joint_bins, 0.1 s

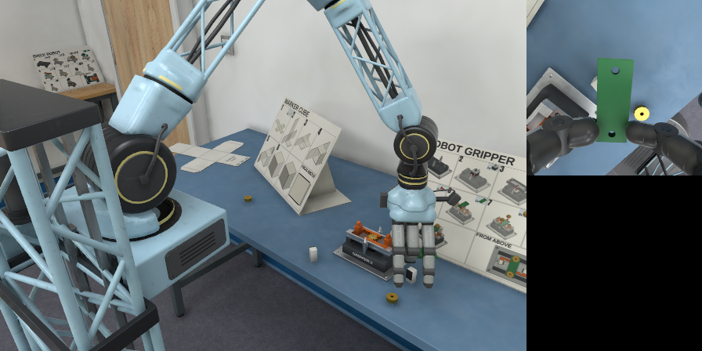R joints 12 42 -30 119 41 30 75, 510 -340 107, 0 -1 -100, -84 -53 1, 24, tips 0 -26 158, 30 95 176, 0 21 160, -30 97 176. Torso joints 580. Base. Camera -289 -628 717, 67 60 -44, 64 -77 -6

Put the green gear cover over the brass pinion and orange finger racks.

124 125 133 130 118 126 113 16 128 128 128 128 128 128 128 128 128 128 128 128 128 128 128 128
